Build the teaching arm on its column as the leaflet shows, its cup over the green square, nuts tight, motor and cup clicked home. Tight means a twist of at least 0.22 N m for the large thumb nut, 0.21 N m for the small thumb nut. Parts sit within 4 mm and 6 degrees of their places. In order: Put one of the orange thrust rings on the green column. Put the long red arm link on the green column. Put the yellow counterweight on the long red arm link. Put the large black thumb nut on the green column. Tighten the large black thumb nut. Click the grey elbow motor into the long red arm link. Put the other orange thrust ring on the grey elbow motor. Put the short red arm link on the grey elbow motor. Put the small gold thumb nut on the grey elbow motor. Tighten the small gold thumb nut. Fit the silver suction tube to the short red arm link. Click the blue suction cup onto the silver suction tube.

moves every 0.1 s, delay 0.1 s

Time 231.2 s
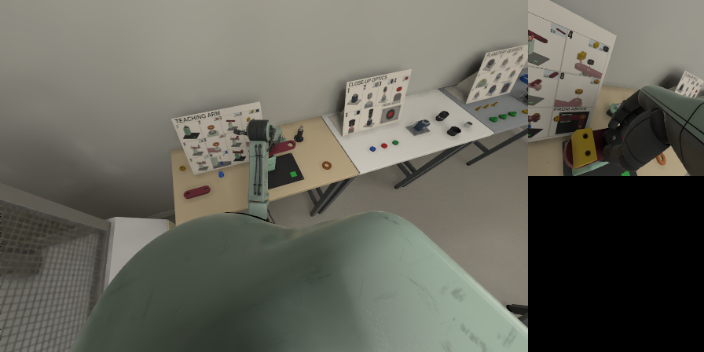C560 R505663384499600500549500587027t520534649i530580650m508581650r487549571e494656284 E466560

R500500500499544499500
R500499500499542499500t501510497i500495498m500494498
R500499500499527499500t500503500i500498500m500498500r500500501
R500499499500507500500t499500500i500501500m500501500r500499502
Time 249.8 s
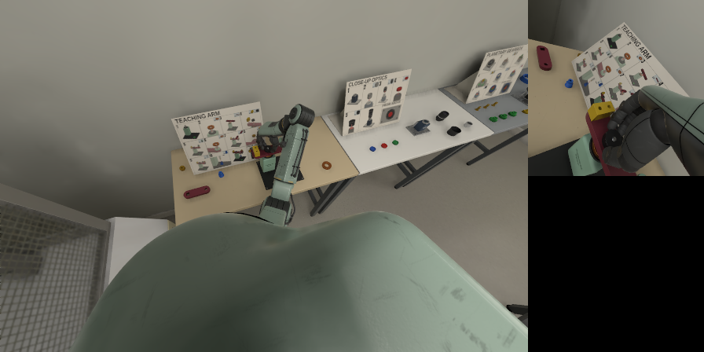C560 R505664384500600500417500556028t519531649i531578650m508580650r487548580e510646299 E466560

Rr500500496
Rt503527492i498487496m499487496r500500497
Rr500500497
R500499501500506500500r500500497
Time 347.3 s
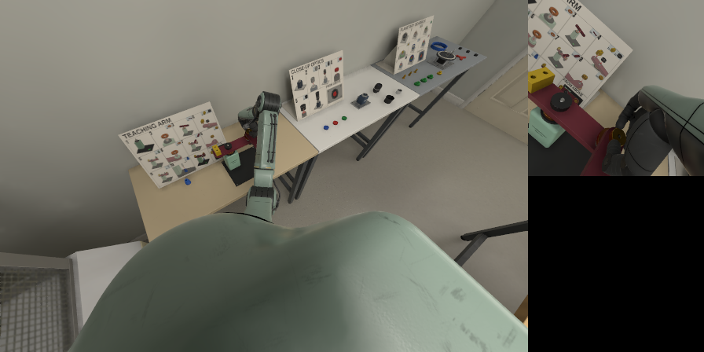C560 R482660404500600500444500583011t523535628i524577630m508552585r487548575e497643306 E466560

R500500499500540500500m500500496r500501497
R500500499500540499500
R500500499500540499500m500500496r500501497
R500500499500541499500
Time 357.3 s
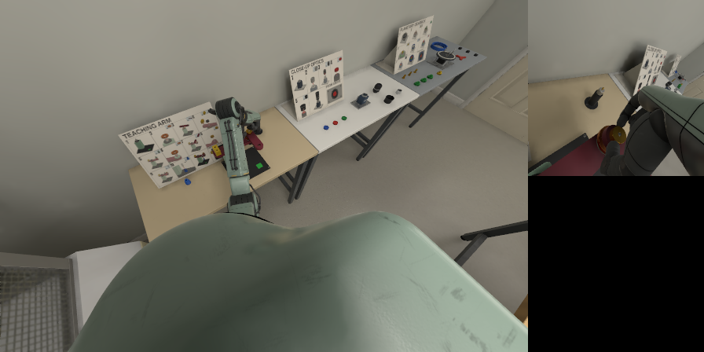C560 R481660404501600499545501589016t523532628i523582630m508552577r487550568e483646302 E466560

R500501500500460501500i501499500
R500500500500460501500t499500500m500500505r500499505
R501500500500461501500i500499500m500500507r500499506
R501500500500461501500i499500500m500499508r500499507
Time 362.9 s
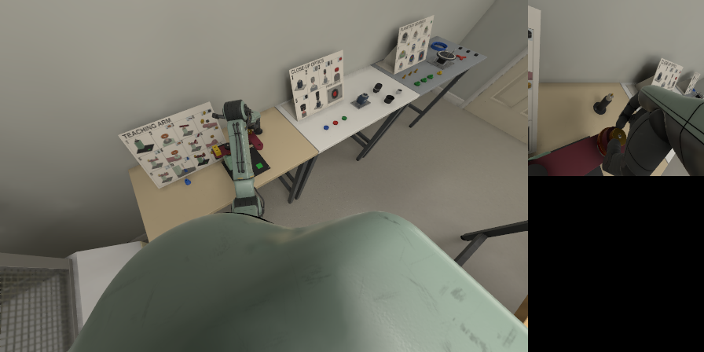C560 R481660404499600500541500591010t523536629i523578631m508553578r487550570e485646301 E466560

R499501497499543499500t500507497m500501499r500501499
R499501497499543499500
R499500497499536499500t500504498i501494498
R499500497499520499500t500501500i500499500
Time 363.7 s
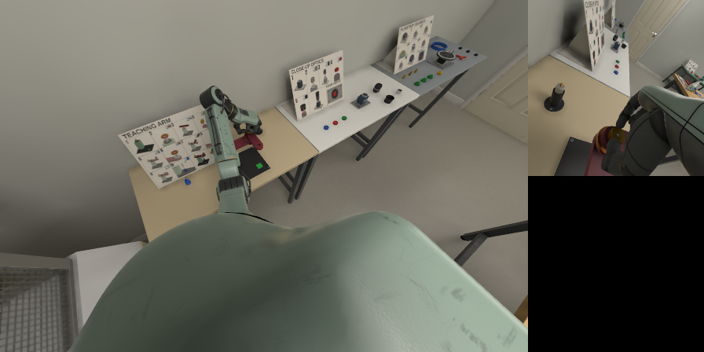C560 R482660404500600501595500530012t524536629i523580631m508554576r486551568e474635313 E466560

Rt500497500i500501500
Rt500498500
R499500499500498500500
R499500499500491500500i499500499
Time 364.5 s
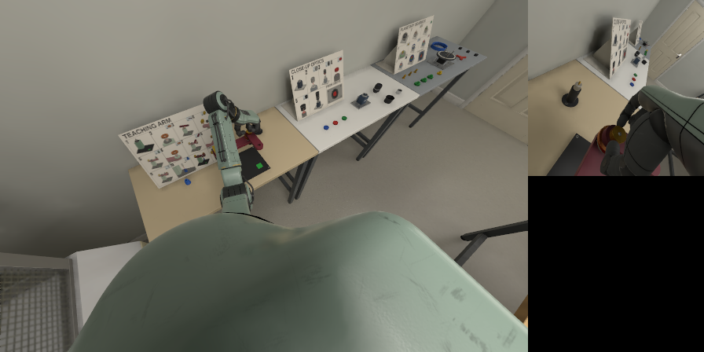C560 R481660404500600500579500561016t524533629i523582630m508553576r486550568e478641307 E466560

R500500500501459500500
R500500500501460501500i500498500
R501500500500460501500
R501500500500461501500i500499500m500500501r500500501
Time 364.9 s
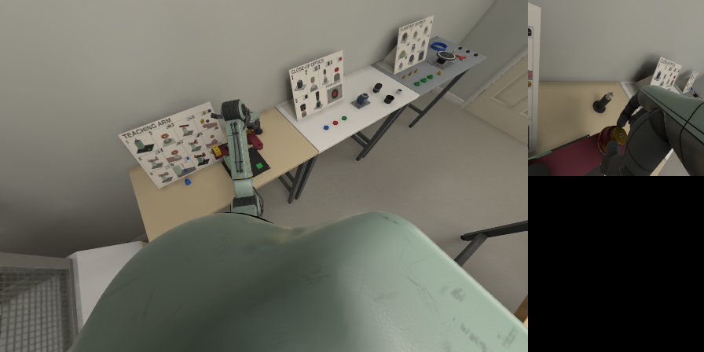C560 R481660404501600500528500596016t524533629i523581630m508553576r486550568e486647300 E466560

R501500500500461501500
R501500500500460501500m500500502r500500502
R500499500500460501500t499499500m500499507r500499506
R500500500500461501500t498500500m500499513r500498511
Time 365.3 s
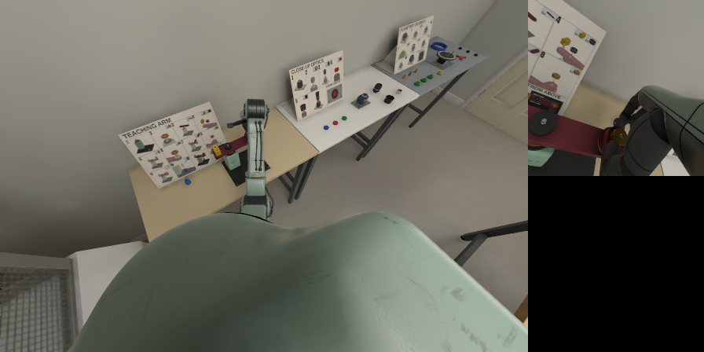C560 R481660404501600500468500595015t524533629i523581630m508553577r486550569e494646302 E466560

R501499501499460501500t498504500i500496500
R501499500499459501500
R501499500499465501500t500504500i501495500
R500500501499481501500t500500499i500500499
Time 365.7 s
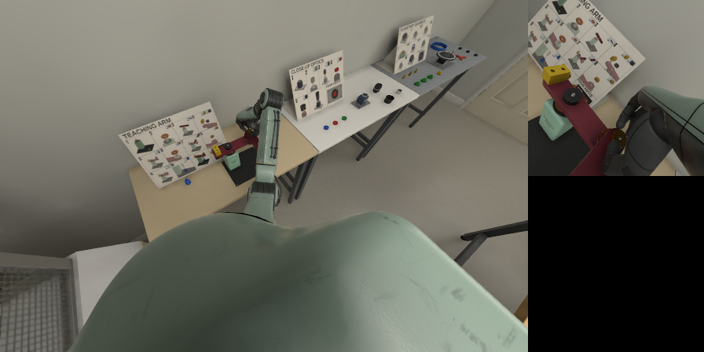C560 R481660404501600501419501558012t523534629i523578630m508552589r487548579e500638312 E466560

R500500501499501501500t500503498i501498499m500500498r500500498
R500500501500523501500t500507497i501495498m500499496r500500496
R499500501500537500500t500508497i501494498
R499500500500541500500t500510497i501493498m500500496r500500496
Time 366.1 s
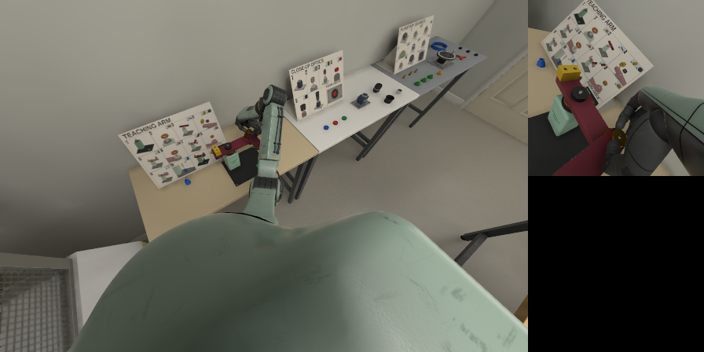C560 R481660404500600500418500558011t523534629i524576630m508552588r486548578e500638312 E466560

R499501500500541500500i501492497m500500496r500500497
R500501500500541500500m500500496r500500497
R500501500500541500500m500500496r500501497
R501501499500541499500m500500496r500501497
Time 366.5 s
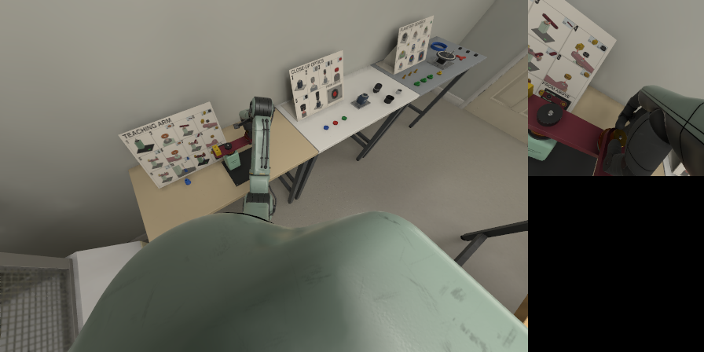C560 R481660404500600500467500594009t522536629i524577630m508552582r487549573e494646302 E466560

R501501499499541499500
R501501499499541499500m500501497r500501497
R501501498499541499500
R501501497500542499500
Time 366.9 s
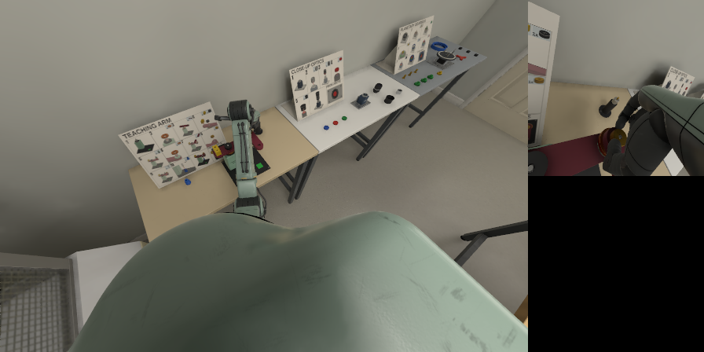C560 R481660404500600500529500596009t522536629i524577630m508552578r486550570e486647300 E466560

R500501497500543499500m500501498r500501498
R500501497499543500500
R500501496499543500500
R500501496499534499500t500503498i500495498
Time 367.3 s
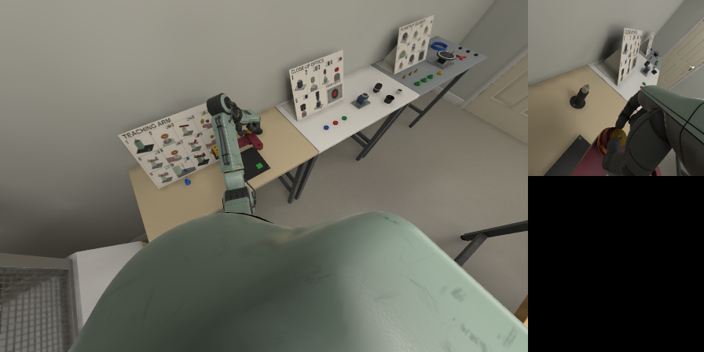C560 R481660404499600501580500560010t523537629i524578631m508553576r486551567e478641307 E466560

R499501495499518499500t499500500i500499500m500499501r500499501
R499501495499497500500t500499500i500501500
R499501496499475500500
R500501497499462500500t500498500i500501500
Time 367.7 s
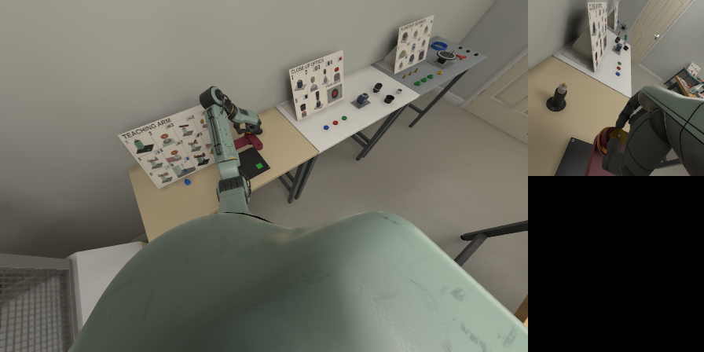C560 R481660404500600501593500536010t524537629i524579631m508553576r486550568e475636311 E466560

R500501498499459500500t500498500
R499501499500458500500t500497500i500501499
R499501500500458500500
R500501499500459500500
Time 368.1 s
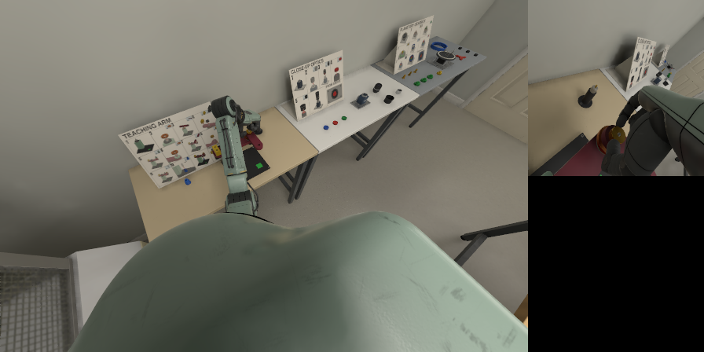C560 R481660404500600500556500583013t524534629i524581631m508553576r486550568e482645303 E466560

R500500499500460501500
R500500500500460501500t499499500m500500506r500499505
R501500501500460501500
R501500500500460501500t499499500m500500507r500499507
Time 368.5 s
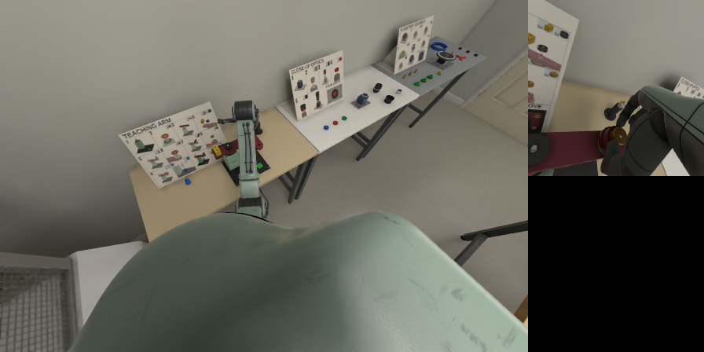C560 R481660404501600500498500600015t523533629i524582630m508552578r486550569e490647300 E466560

R500500500500459501500i499499500m500500506r500499506
R500500500499459501500m500500506r500499505
R501499500499458501500r500500504
R501500500500457501500m500500503
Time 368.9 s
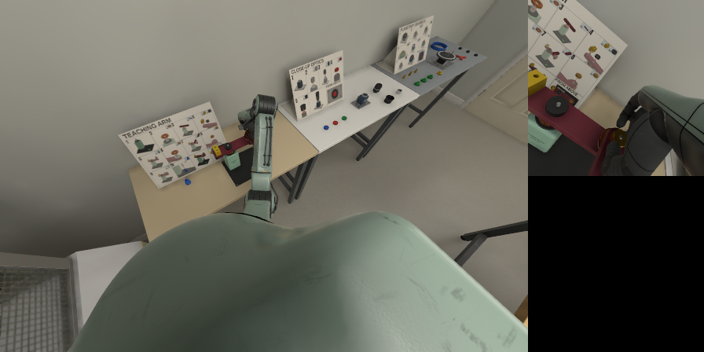C560 R481660404501600500441501580015t523532629i523581630m508552587r487548577e497643306 E466560

R501500500500458501500
R500499500499471501500
hold
hold
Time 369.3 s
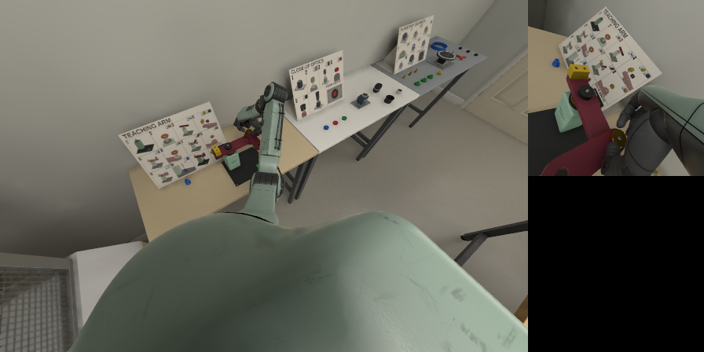C560 R481660404501600501407500536015t523532629i523581630m508552589r487549579e501633317 E466560

hold
R500500500
Rt500502500i500499501
R500501500t500505500i501496501
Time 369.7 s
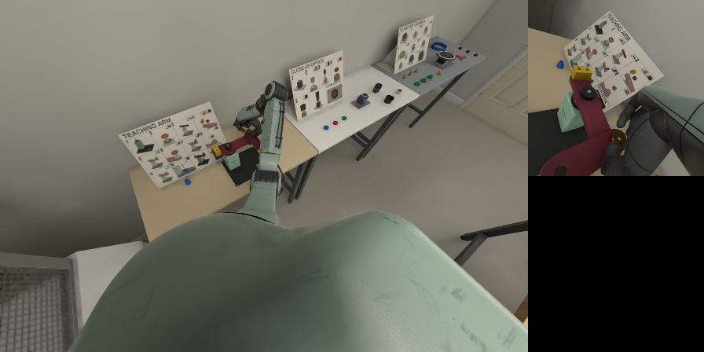C560 R481660404500600500406500535015t523532629i523581630m508552589r487549579e502632318 E466560

Rt500501500i501495500
Rt500499500i501495500
Rt500500499i500499499
Rt500507497i500495497m500500497r500500498
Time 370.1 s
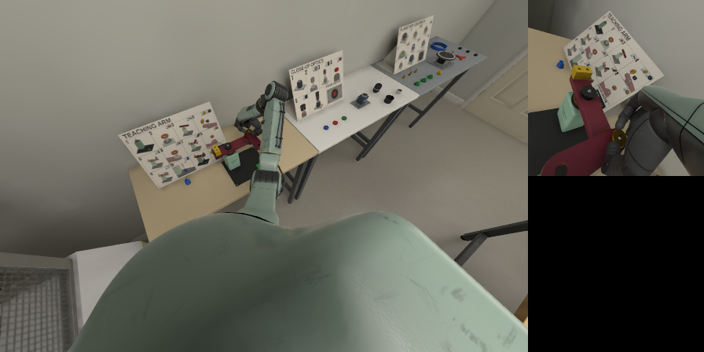C560 R481660404500600500406500535012t522533629i524576631m508552589r487549579e502632318 E466560

Rt501510497i501493496m500499496r500500496
Rt501508497i501494497
Rt501509496i502491496m500500496r500500496
Rm500500496r500500497
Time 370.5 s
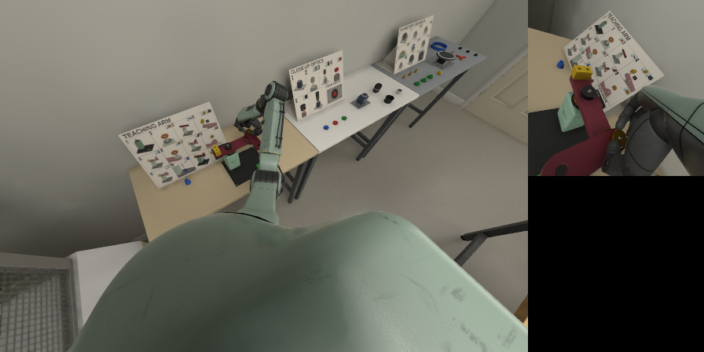C560 R481660404500600500406500535010t523534629i524576630m508551586r487549576e502632318 E466560

R499500500500501500500t501511495i502490495m500500496r500500497
R499500500500507500500t501512495i502488494m500500496r500501497
R499500500500514500500t501514494i502486493m500500496r500501497
R499500500500518500500t501516493i502485492m500500496r500501497
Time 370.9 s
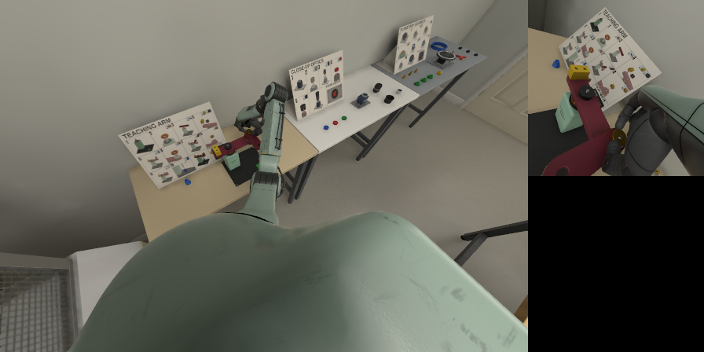C560 R481660404500600500409500542010t523535629i524576630m508552580r487549572e502633317 E466560

R499500500500518500500m500501497r500501497
R499500500501518500500t502518492i503483492
R500500501501518500500m500502499r500501498
R500500500500518500500
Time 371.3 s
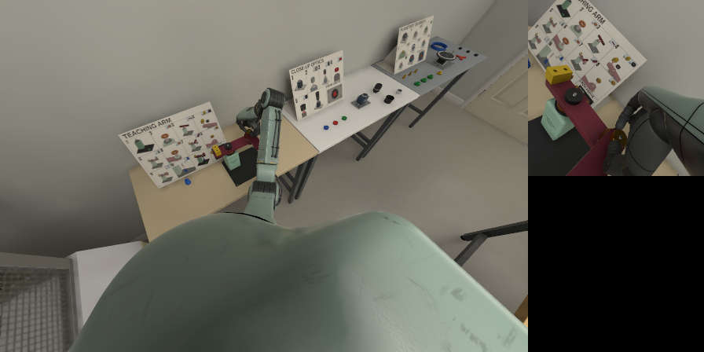C560 R481660404500600500424500565010t521535629i524576630m508553577r486550568e500639311 E466560

R500501500500518500500
R500501500500518500500t504516492i502484492m500500499r500501500
R501501500500517500500
R501501500500511500500t505515493i503485493
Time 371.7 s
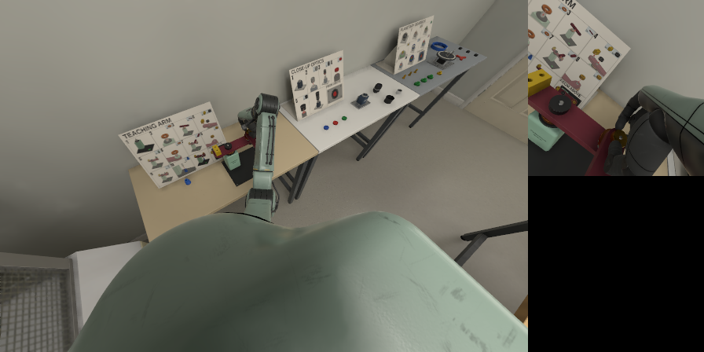C560 R481660404500600500444500583011t520535629i523576631m508554576r486551568e497643306 E466560

hold
hold
hold
R500501499500508499500t503514494i501486493
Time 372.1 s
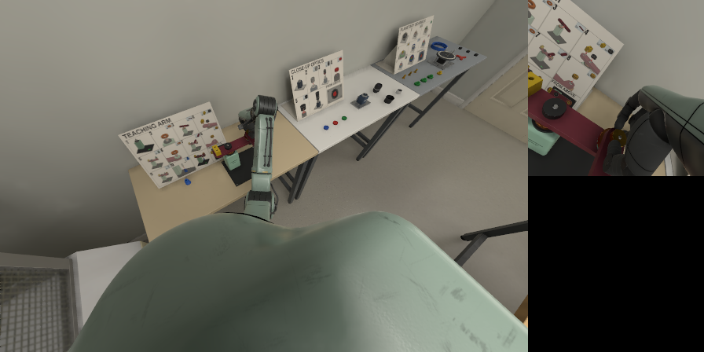C560 R481660404500600501450499587011t522535629i525576631m508554576r486552568e496644304 E466560

R500501499499517500500
R500501499499520500500
R501501499500520499500
R502501499500520499500
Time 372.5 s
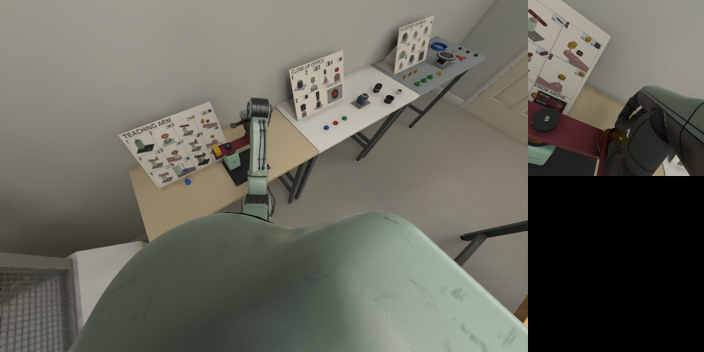C560 R481660404500600500472500596010t520535629i525576631m508554576r486552568e494646302 E466560

R502501499500520500500i501487493
R502501499500520500500t505513494
R502501498500519500500
R503501498500513500500t506513494
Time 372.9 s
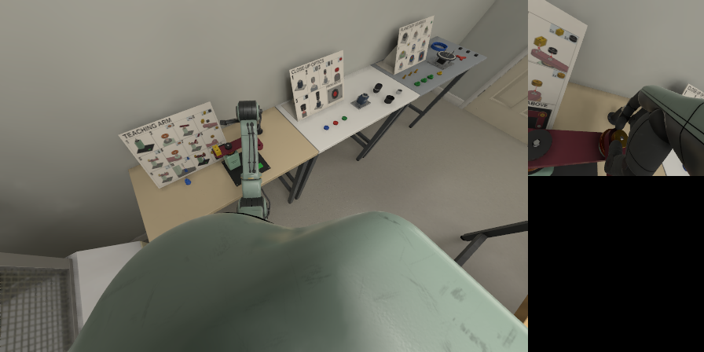C560 R481660404500600500500500600010t520535629i524576631m508554576r486552568e491647300 E466560

hold
hold
R504500497499509500500
R504500498499518500500
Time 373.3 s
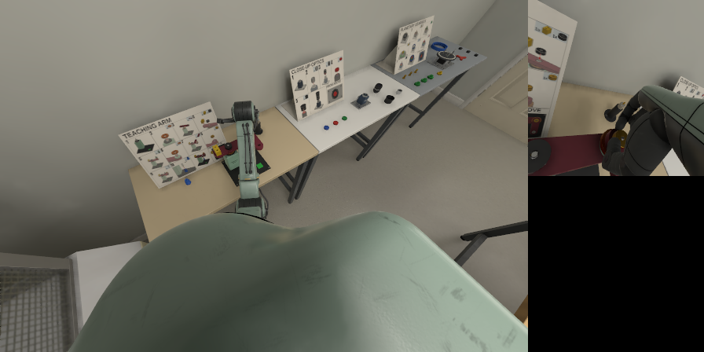C560 R481660404500600501509499600008t524538628i523576630m508554576r486552568e489647299 E466560

R505500497500521499500
R505500497500521499500
R506500496499521500500t499507497i502488494
R506500495500520500500i502489495
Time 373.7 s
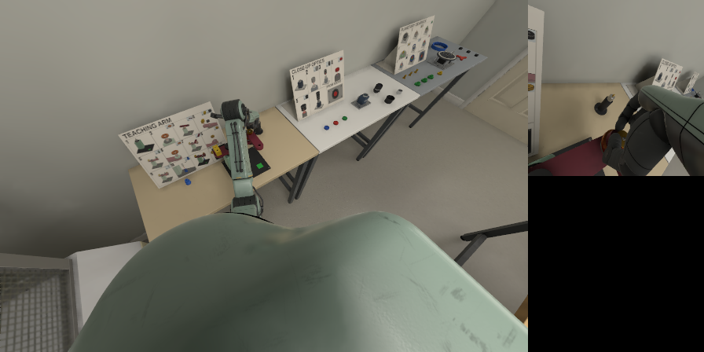C560 R481660404500600500538500592001t526544625i524574630m508554576r486552568e485646300 E466560

R507499494500513500500t498501500i502491496
R507499493t498503500i502490496
Rt498502501i501491497
Rt497500501i500493498
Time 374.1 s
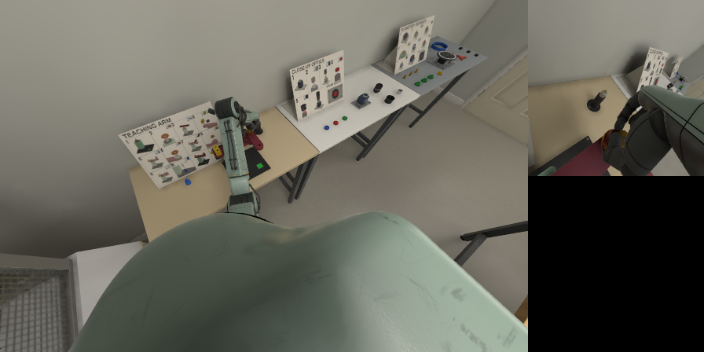C560 R481660404500600500551500586000t526545625i525573630m508554576r486552568e483645301 E466560

R502498498500500500500t497498501i500494498
hold
Rt498500501i501494498
Rt498502500
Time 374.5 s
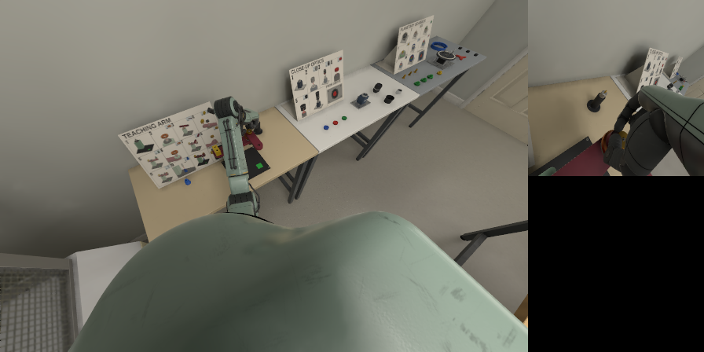C560 R480660405500600500551500586000t525543627i525572631m508554576r486552568e482644303 E466560

R500499499
Ri500494497
Ri500495498
Rt499502499
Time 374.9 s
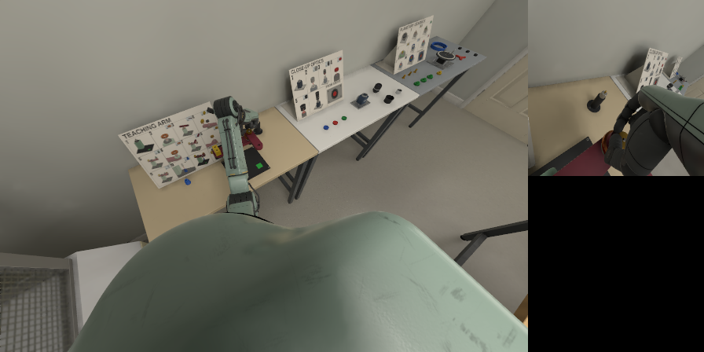C560 R479660406500600500551500586000t523544627i525569630m508554576r486552568e482644303 E466560

hold
Rt500503499i501496498
R500499499i501495498
hold
hold
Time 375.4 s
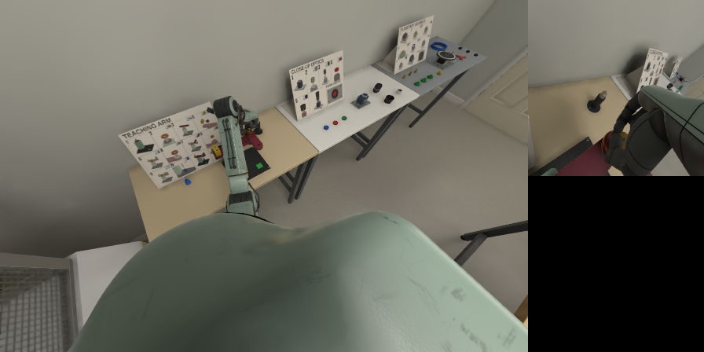C560 R479660406500600500551500586000t524545627i525565629m508554576r486552568e482644303 E466560

Rt499503500i500498500
R501500500
Rt499501500i499501500m500500502r500499501
Rt499493502i499508501m500499507r500498505
Rt499488501i498515502m499501509r500500508
Rt499487501i498515502m499499511r500498510
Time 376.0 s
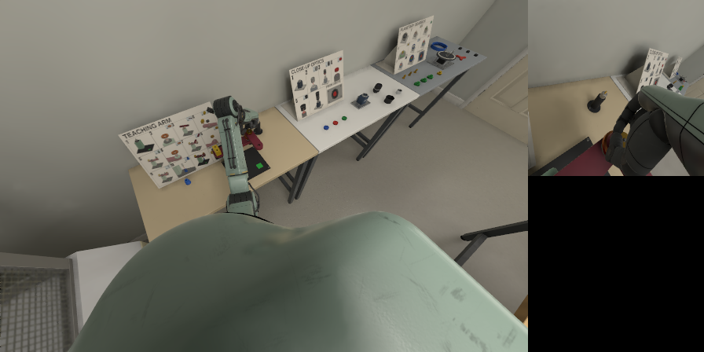C560 R479660406500600500551500586000t523546628i525566629m508553578r487551569e482644303 E466560

Rt499490501i498511501m500500507
Rt500495500i499504500m500500503r500498504
Rm500500502
hold
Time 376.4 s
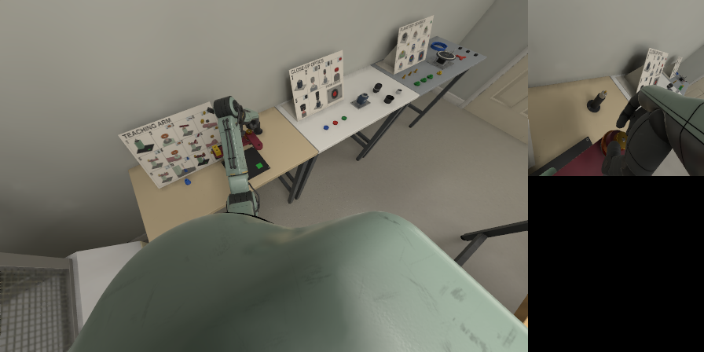C560 R479660406500600500551500586016t522532629i523581631m508553588r487549579e482644303 E466560

hold
R504501496500498500500
R507502493500495500500
R505501495500485500500
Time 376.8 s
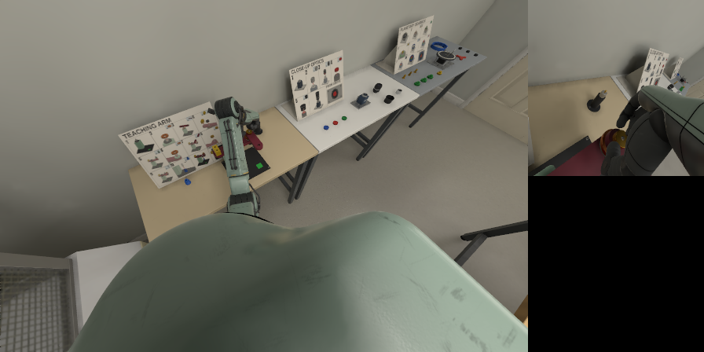C560 R480660404500600500549500587016t522532628i523581631m508552590r487548579e482645303 E466560

R502500498500475500500
R501500499500470500500
R500500500500471500500i500500499
R500499500500482500500
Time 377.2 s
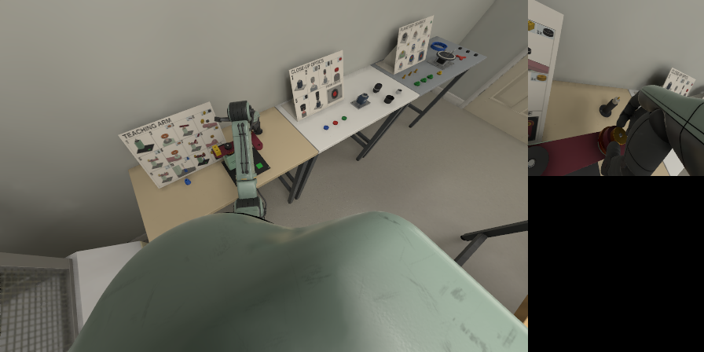C560 R481660404501600500514500599016t522532628i523581631m508552590r487548579e487647300 E466560

hold
hold
hold
R500501500
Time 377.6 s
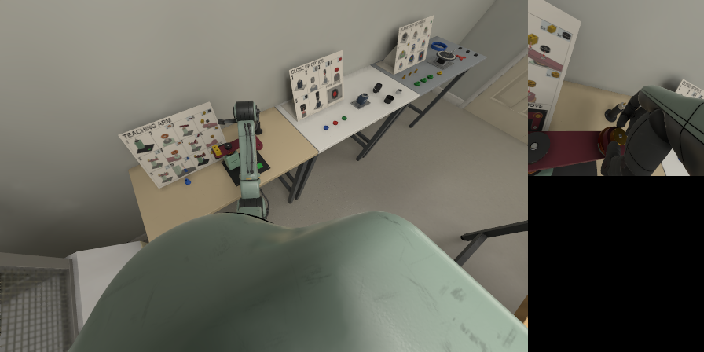C560 R481660404501600500503500600016t522532628i523581630m508552590r487548579e489647300 E466560

Rt500501500i500499500
R500501500t500505500i501496500
hold
Ri500499500
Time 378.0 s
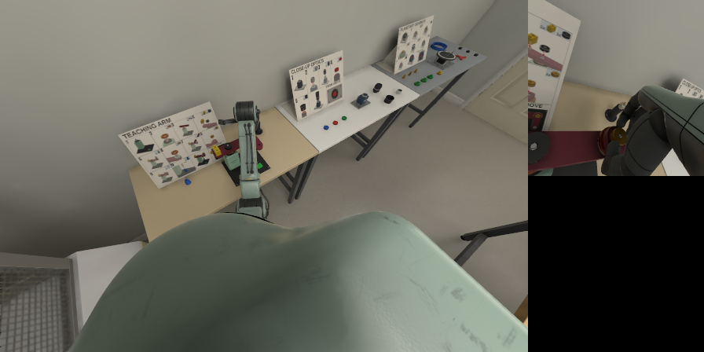C560 R481660404501600500503500600013t522534629i523580630m508552590r487548579e489647300 E466560

Ri500501500
Rt500501500
Rt500499499i500497499
Rt501503498i501492498m500500496r500500497
Rt500504497i501491497r500500496
Rt500505498m500500496
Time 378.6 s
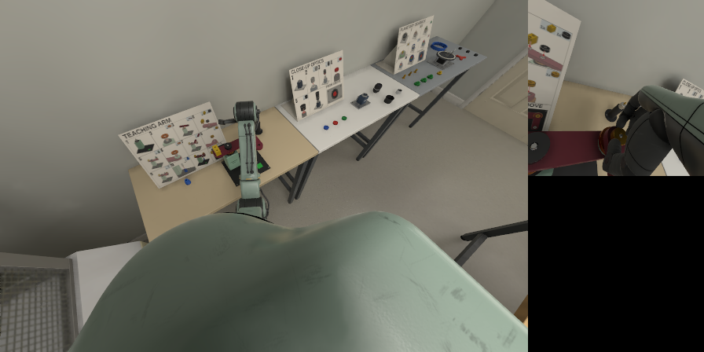C560 R481660404501600500503500600010t523536628i523579630m508552589r487548579e489647300 E466560

R500500499500501500500t501508497i502491496m500500496r500500497
R500500499500508500500t501509496i502489495m500500496r500500497
R500500499500516500500t501511495i502487494m500500496r500500497
R500500499500519500500t501513495i502486494m500500496r500501497
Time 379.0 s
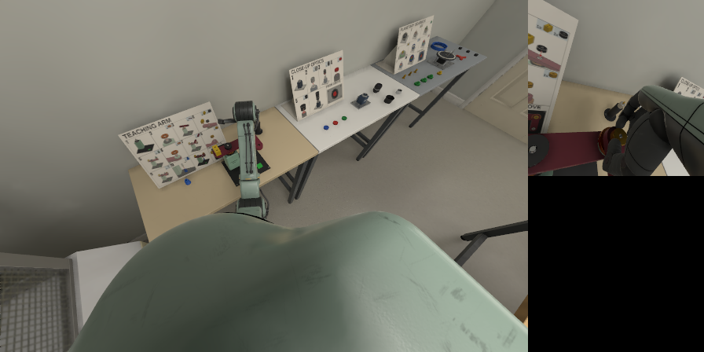C560 R481660404500600500508500600010t522536628i524578630m508553583r487548574e489647300 E466560

R501500499500519500500t502514494i503484493m500500496r500501497
R502500498500519500500m500500497r500501497
R502500498500518500500i502485493m500501497r500501497
R502500498500512500500
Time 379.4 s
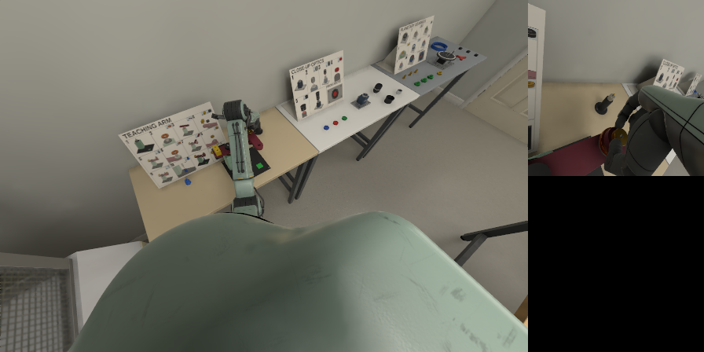C560 R481660404500600500536500593008t521537628i526577630m508553578r487550570e485646300 E466560

Rm500501498r500501498
R504500497
hold
R503500497500502500500
R503500497500507500500
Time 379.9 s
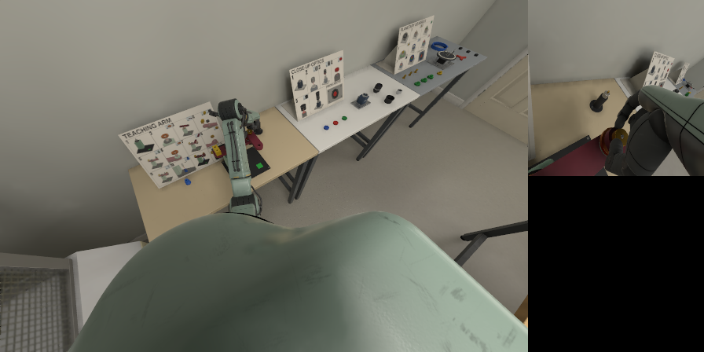C560 R481660404500600500544500590008t520538628i526577630m508554576r487551568e484646301 E466560

R503500497500511500500
R504500497499513500500t506513494r500501500
R504500497499512500500
R504500496500508499500t504511495
